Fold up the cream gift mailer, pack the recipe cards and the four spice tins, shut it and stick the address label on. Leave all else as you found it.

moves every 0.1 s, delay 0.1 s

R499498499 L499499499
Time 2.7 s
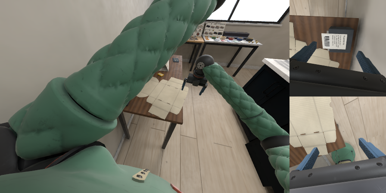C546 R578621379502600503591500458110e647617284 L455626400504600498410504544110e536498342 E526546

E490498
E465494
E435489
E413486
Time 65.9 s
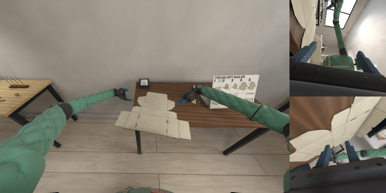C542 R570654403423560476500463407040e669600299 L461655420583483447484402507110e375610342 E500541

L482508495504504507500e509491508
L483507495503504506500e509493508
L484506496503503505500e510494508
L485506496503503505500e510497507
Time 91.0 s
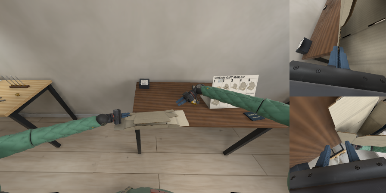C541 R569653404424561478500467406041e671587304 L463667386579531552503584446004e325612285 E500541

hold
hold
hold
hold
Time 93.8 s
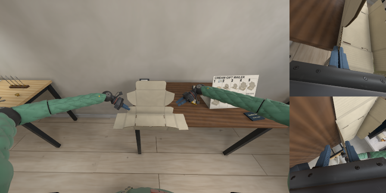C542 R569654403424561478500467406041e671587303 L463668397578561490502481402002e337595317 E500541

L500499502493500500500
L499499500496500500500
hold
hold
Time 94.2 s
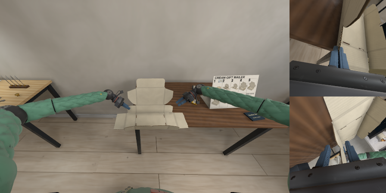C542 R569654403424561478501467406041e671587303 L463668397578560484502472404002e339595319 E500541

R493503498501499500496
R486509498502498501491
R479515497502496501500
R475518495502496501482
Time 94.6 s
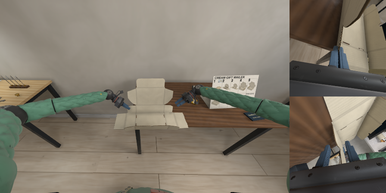C542 R565657403424560478503468405031e669590306 L463668398578560484502472404002e339595319 E500541

R474518494502497500500
R476515494
R485509495
hold
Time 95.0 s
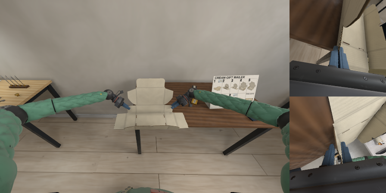C542 R555664400424561476507470405019e665595309 L464668397578560484502472404002e339595319 E500541

hold
R500498499500500500490
hold
hold
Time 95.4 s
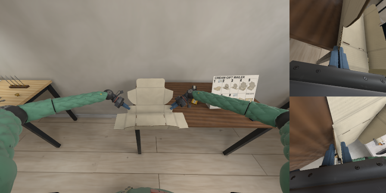C542 R554665400424561476507470405017e665595309 L464668398578560484502472404002e339595319 E500541

hold
hold
hold
L500498497500496501500
L500497495500491503500
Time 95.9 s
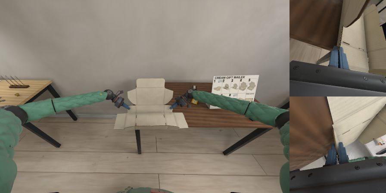C542 R554665400424561476507470405007e665595309 L464668397578560486504472404002e338595318 E500541

L500496492500487505500
L500496491500484505500
L501496491500483505500
L501496492500484506500e495479502
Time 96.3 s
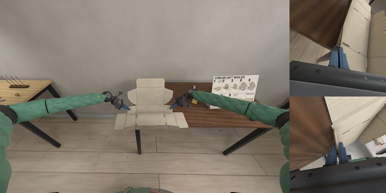C542 R554664400424561476507470405007e666595309 L463667394575566503528473408002e333588315 E500541

Re495501507 L502496492500483506500e498476506
R500499500 L503496492500483506500e500475508
L503496491500483505500
L503497491500484505500e503489507
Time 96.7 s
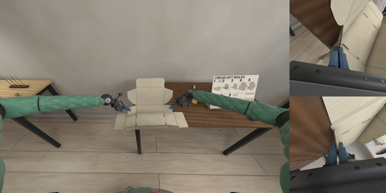C542 R554664400424561476507470405007e665594309 L464665390566572520552476418002e331577316 E500541

L504497491500484506500e502506502
L505496492500483506500
L506497493500483506500
L507497493500483505500
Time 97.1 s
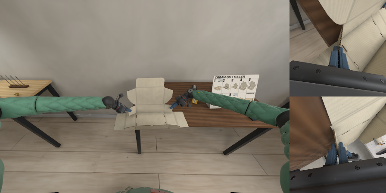C542 R554663401424561476507470405007e666593309 L466663386553577535572481433002e331580315 E500541

L507497494500483505500
L507497494500483506500
L507497494500483506500e516516513
L507498495501483505500e518515515
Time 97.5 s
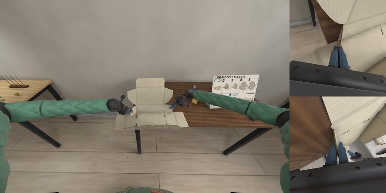C542 R554664401424561476507470405007e665594310 L469662383536581546587487453002e335588317 E500541

L507498496501483505500
L507499496500483506500
L507498497500483506500
L508498497500483505500e528506526
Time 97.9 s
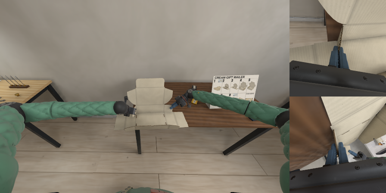C542 R554664401424561476507470405007e665594310 L473662381517583554597495477002e343595324 E500541

L509499497500483505500e531503529
L509499498500483506500e532507527
L508499498499483506500e533512523
L508499499499483506500e533512521
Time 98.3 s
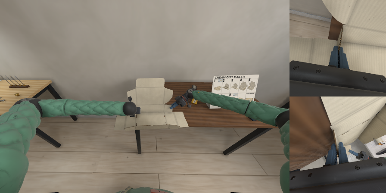C542 R554664400424561476507470405007e665594309 L477661379496583555600503502002e355597335 E500541

L508500499500483506500e534512521
L507499499500483506500e534511520
L507499499500483505500e533511519
L508499500500483505500e535503521
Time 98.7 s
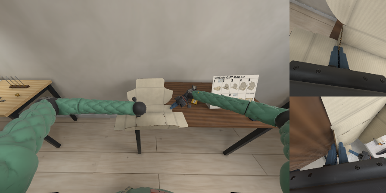C542 R554664400424561476507470405007e665594309 L481661379475582551595511528002e369602343 E500541

L507499501500484505500e535493523
L507500503499483506500e536487524
L507501503499483506500e537487522
L507500503500484506500e535487520
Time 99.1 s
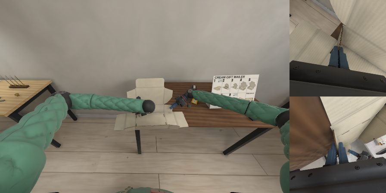C542 R554664400424561476507470405007e665594309 L485662380457580542584519550002e384597352 E500541

L506500503500484505500e534487519
L505500503500483505500e533488517
L506500504500483505500e534488515
L506500504500484505500e533491512
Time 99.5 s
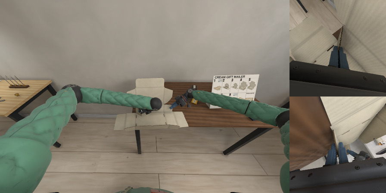C542 R554664400424561476507470405007e665593309 L489662381441575530567525570002e397591359 E500541

L504500504500487504500e526492510
L501499503500491503500e519492508
L500499501e512495504
Le507498502
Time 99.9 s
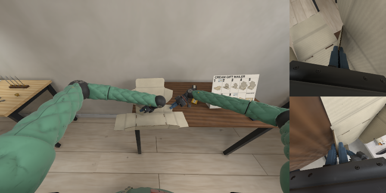C542 R553664400424561476507470405007e664594309 L490663383434573521556528578002e403588362 E500541

L499499499500500500500
hold
hold
hold
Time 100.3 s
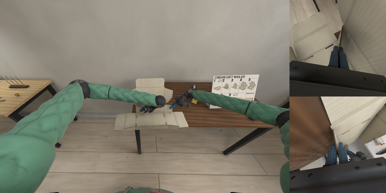C542 R554664400424561476507470405007e665593309 L490663383434573521556528578002e404587362 E500541

hold
L498498497500504499500e502490502
L497498495500509497500e496485502
L495497494500513496500
L493497494501516495500
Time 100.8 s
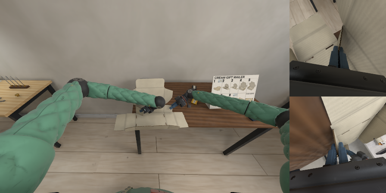C542 R553665400424561476507470405007e664594309 L490663382439574526563527573002e400583362 E500541

L491497495500517495500
L491497495500516495500
L491497495500517494500
L492497495500517494500
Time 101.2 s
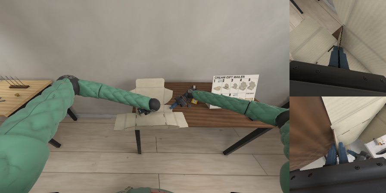C542 R554664400424561476507470405007e665594309 L486662380453579540581521555002e389578359 E500541

L492497495500517494500
L492498496500516495500e474490490
L491498497500517494500e472489488
L491498497500517494500e471492486
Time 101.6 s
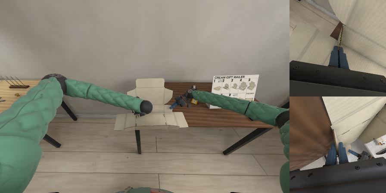C542 R554665400424561476507470405007e665594309 L482662379472582550594513532002e376573354 E500541

L490499497501517494500e470494484
L490499498500516494500
L491499499500517494500
L491499500500517495500
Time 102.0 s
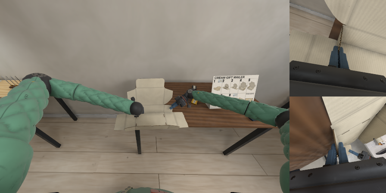C542 R554665400424561476507470405007e665594309 L478662379492583555600505507002e363570347 E500541

L490499501500517494500e471493480
L490499500500516494500e474493481
L492499500501512496500e481495486
L495499500501508497500
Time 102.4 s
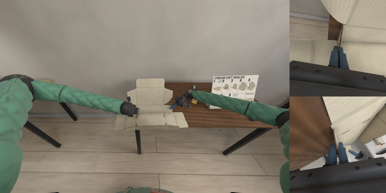C542 R554664400424561476507470405007e665594309 L474661380513583554598497482002e351566339 E500541

L497499500500504498500
hold
hold
hold
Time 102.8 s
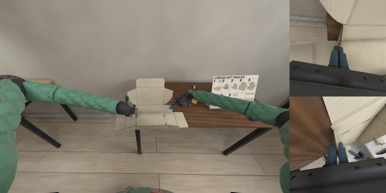C542 R554665400424561476507470405007e665594309 L473662381517583553597495477002e349566337 E500541

L499498499500500500538
hold
hold
hold
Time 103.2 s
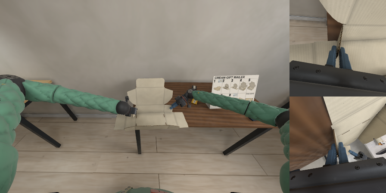C542 R554665400424561476507470405007e665594309 L473662381517583553597495476032e349566337 E500541

hold
hold
hold
hold
